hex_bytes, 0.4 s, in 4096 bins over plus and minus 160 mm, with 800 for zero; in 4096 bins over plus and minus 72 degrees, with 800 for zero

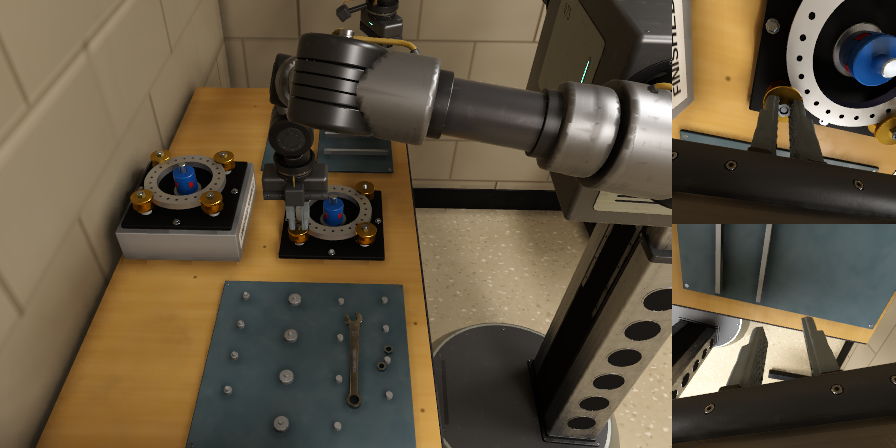R 97 567 1131, 0 100 -1, -41 0 91, 36. L -69 671 727, 0 100 1, 100 0 0, 12. Base. Camera 727, 0 68 73, 100 0 0

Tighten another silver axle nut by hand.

800800800800800800AD4800800800807802D1DFFA800800800
